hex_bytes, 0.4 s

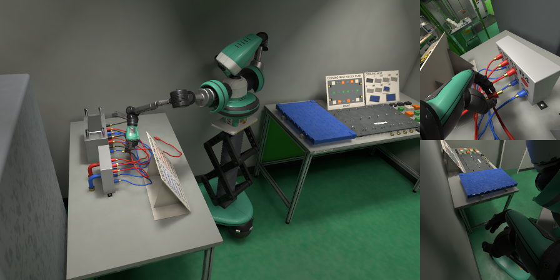R 240 953 2246, 9 87 48, 91 13 -40, 29, tips 15 25 124, 24 69 125, 6 68 125, -10 40 66, -21 39 59. L -398 1094 1467, -20 97 -11, -31 5 95, 13, tips 16 -35 124, 24 -62 125, 6 -62 125, -10 -43 56, -22 -42 51. Base. Camera 2093, 4 56 83, 100 -8 0

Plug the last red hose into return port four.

800800800800800800B3F8008008008008008008008008008008008008008008009D47F29178268DB78DFFF800800800800800800800800800800800800800800800800800800
